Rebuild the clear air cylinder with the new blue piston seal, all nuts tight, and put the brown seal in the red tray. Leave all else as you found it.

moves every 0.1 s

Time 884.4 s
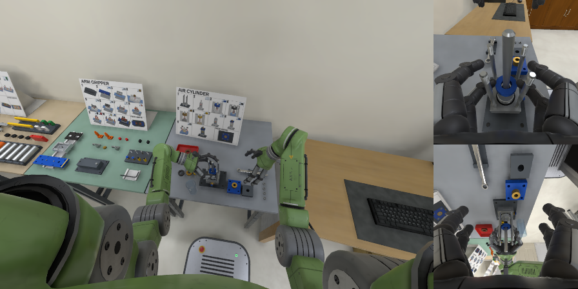C554 R539660334460591506485500401119t518432646i518568647m482568647r482432647e554623256 L498676341590541486485500401069t518542647i518457646m482476647r482526648e451634275

L500505499
L500506499
L500507499
L500507499
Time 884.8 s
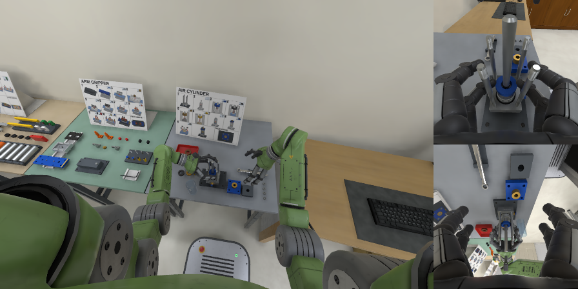C554 R539660334460591506485500401119t518432646i518568647m482568647r482432647e554623256 L498679341590541486485500401069t518542647i518457646m482476647r482526648e451634275

L500507499
L500506499
L500506499
L500506500
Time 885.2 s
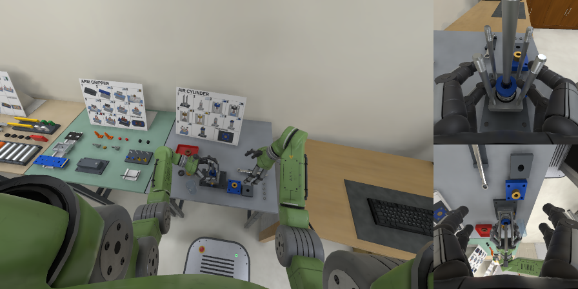C554 R539660333460591506485500401119t518432646i518568647m482568647r482432647e554623256 L498682341590541486485500401069t518542647i518457646m482476647r482526648e450634276

L500506499
L500505499
L500504499
L500503500
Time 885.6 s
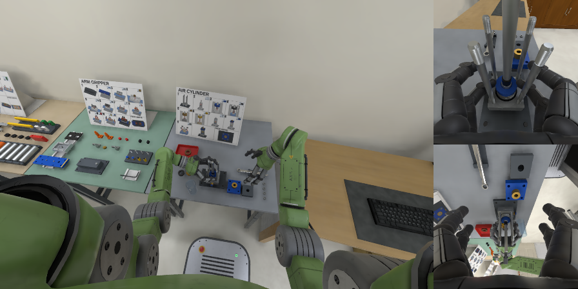C554 R539660334460591506485500401119t518432646i518568647m482568647r482432647e554623256 L498684341590541486485500401069t518542647i518457646m482476647r482527648e450635277

L500502499
L500502499
hold
hold
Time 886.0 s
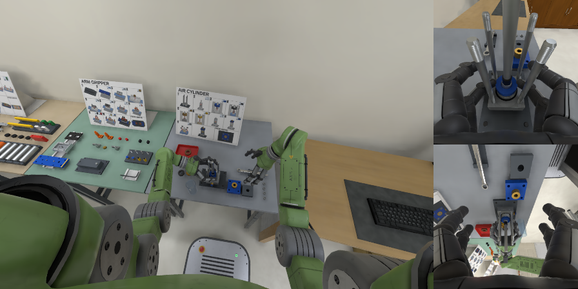C554 R539660334460591506485500401119t518432646i518568647m482568647r482432647e554623256 L498685342590541486485500401069t518542647i518457646m482476647r482527648e450635277

hold
L500500499m500501500r500498499
L500499499m500501500r500499500
Lt500501500i500499500m500499500r500501500
Lt500502500i500498500m500499500r500501500
Lt500503500i500497500m500498500r500502500
Lt500504500i500496500m500497500r500502500
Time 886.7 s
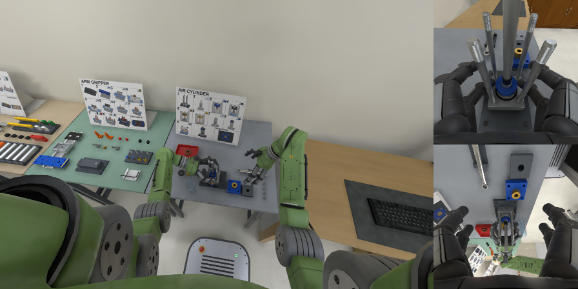C554 R539660333460591506485500401119t518432646i518568647m482568647r482432647e554623256 L498685341590541486485500401074t518545647i518456646m482474647r482529648e450635277

Lt500506500i500494500m500490500r500509499
Lt500503500i500497500m500485500r500513499
Lt500499500i500499500m500485500r500513499
Lt500497500i500503500
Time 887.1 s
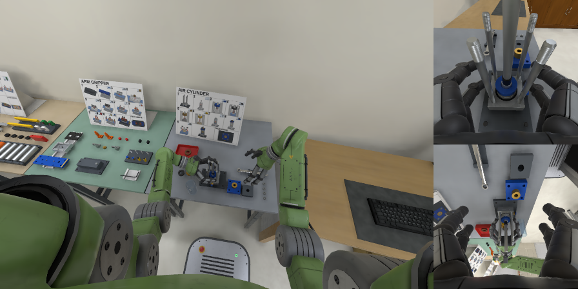C554 R539660333460591506485500401119t518432646i518568647m482568647r482432647e554623256 L498685341590541486485500401081t518548647i518452647m482461647r482540647e450635277

L499499499t500496500i500504500
L498497499
L495494500
L490489501500499500500
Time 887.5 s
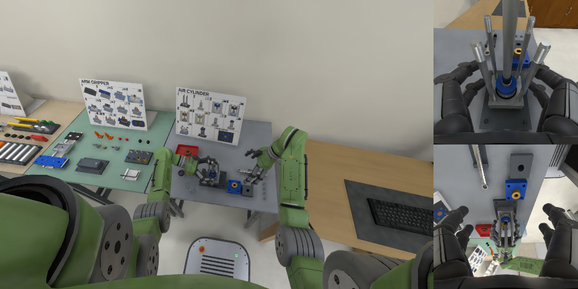C554 R539660333460591506485500401119t518432646i518568647m482568647r482432647e554623256 L496683342590541486485500401073t518544647i518455646m482457647r482544647e450635277

L485485502
L481485502500497499500
L478486503500495498500
L476489503500494498500
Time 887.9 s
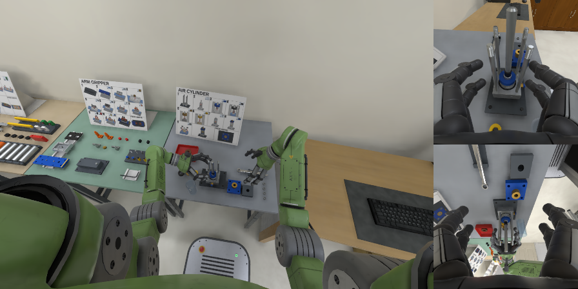C554 R539660333460591506485500401119t518432646i518568647m482568647r482432647e554623256 L489678343591540490490500401073t518544647i518455647m482457647r482544647e448633276

L477490502500495499500
L485493501500497499500
hold
hold
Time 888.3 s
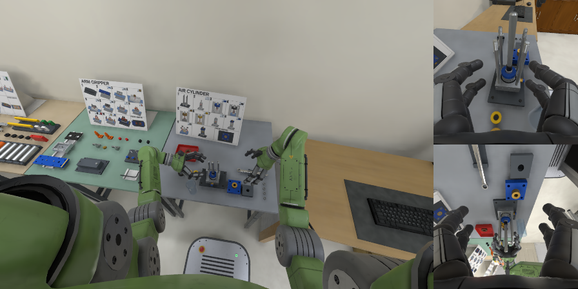C554 R539660334460591506485500401119t518432646i518568647m482568647r482432647e554623256 L483675344592539495495500400073t518544647i518455647m482457647r482544647e447633275

hold
hold
L490497501500497499500t500497500i500503500m500502500r500497500
L480496503500495499500t500492500i500509500m500505500r500492500
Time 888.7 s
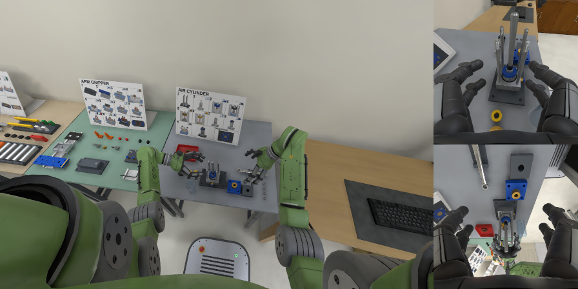C554 R539660333460591506485500401119t518432646i518568647m482568647r482432647e554623256 L481675344592538496496500400072t518544647i518456647m482457647r482544647e446633275

L474499503500495499500t500495500i500505500r500495500
L475503502500495499500t500495500i500505500m500505500r500495500
L475506502500495499500t500495500i500505500m500505500r500495500
L475508503500495499500t500499500i500501500m500501500r500499500
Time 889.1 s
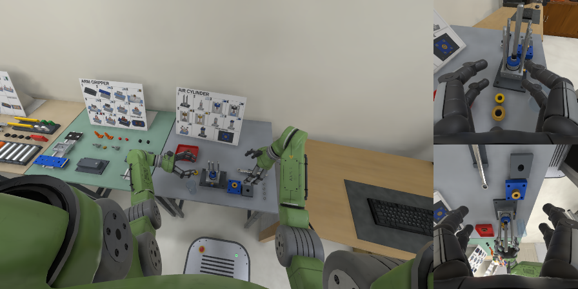C554 R539660334460591506485500401119t518432646i518568647m482568647r482432647e554623256 L470676346593536504504500400056t518535647i518464647m482463647r482536647e443632276

L475509503500495499500t500493499i500510499m500510498r500490498
L475509503500495500500t500499500i500502500m500503500r500498500
L475509503500495500500t500492499i500511498m500511498r500489498
L475508503500495500500t500502500i500498500m500498500r500503500
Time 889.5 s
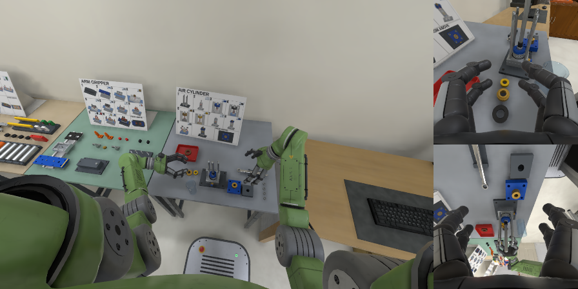C554 R539660334460591506485500401119t518432646i518568647m482568647r482432647e554623256 L459680348593535510511499401044t518531646i518471646m482471646r482529646e438632279

L478511502500496500500r500503500
L482514501501496500500m500495501
L488518501
L494521500500499500500
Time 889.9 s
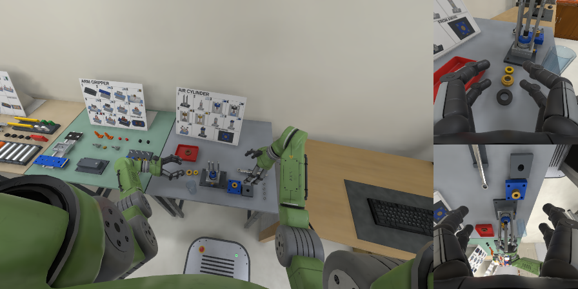C554 R539660334460591506485500401119t518432646i518568647m482568647r482432647e554623256 L452687350593534515515500401052t518534646i518467646m482466647r482534646e433632282

L498523499
L499523499
L500517499500499501500
L500510500
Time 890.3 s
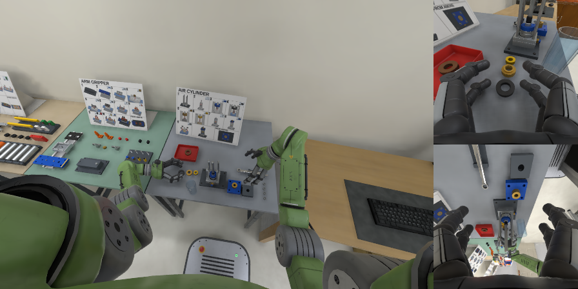C554 R539660333460591506485500401119t518432646i518568647m482568647r482432647e554623256 L452695349593534515516500401052t518534646i518467646m482466647r482534646e430631286

L501504499
hold
hold
hold
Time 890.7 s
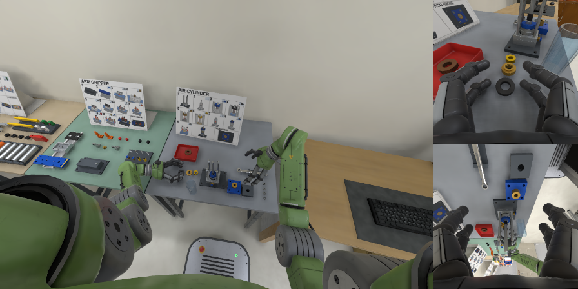C554 R539660333460591506485500401119t518432646i518568647m482568647r482432647e554623256 L452696350593534515516500401052t518534646i518467646m482466647r482534646e430631287

L500501499
L500503499
L500503499
L500502499
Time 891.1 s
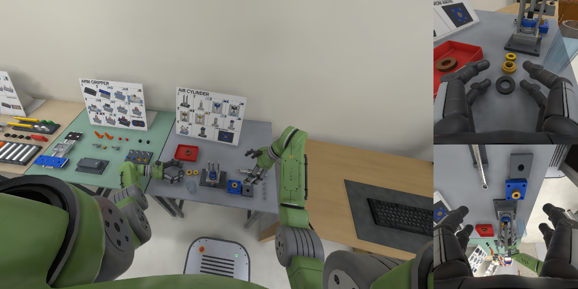C554 R539660333460591506485500401119t518432646i518568647m482568647r482432647e554623256 L452697349593534515516500401052t518534646i518467646m482466647r482534646e429631287

hold
hold
L501499499
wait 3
Lt500510500i500489500m500509500r500493501
hold
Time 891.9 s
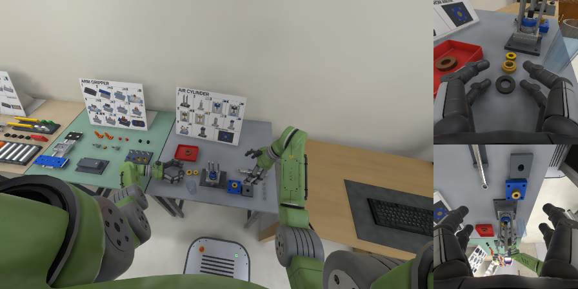C554 R539660333460591506485500401119t518432646i518568647m482568647r482432647e554623256 L452698350593534515516500401053t518534646i518466646m482466647r482534646e429631288

Lm500509500r500492500
Li500496500m500507500r500492500
Lr500491500
Lm500505500r500491500
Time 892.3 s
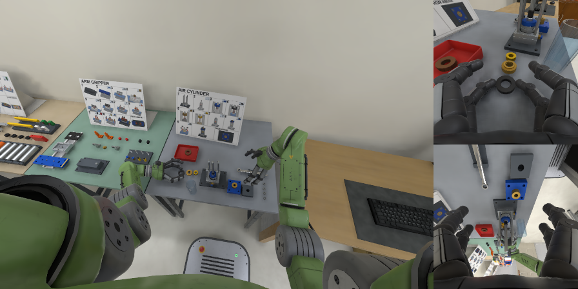C554 R539660333460591506485500401119t518432646i518568647m482568647r482432647e554623256 L452698350593534515516500401072t518544646i518456646m482476647r482525647e429631288

Lm500507499r500490499
Lm500511498r500488497
Lm500512496
Lm500513496
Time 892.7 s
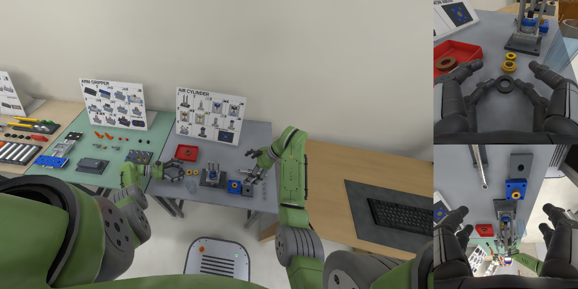C554 R539660334460591506485500401119t518432646i518568647m482568647r482432647e554623256 L452698350593534515516500401073t518544646i518456646m482476648r482523648e429631288

hold
hold
L501498499
L501496499
L501493499
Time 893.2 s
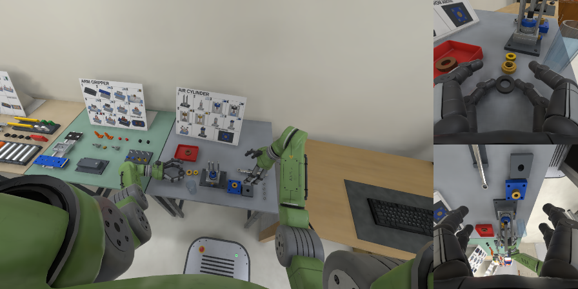C554 R539660333460591506485500401119t518432646i518568647m482568647r482432647e554623256 L452697350593535515516500401073t518544646i518456646m482476647r482523648e429631287

L501492499
L500494499
hold
hold
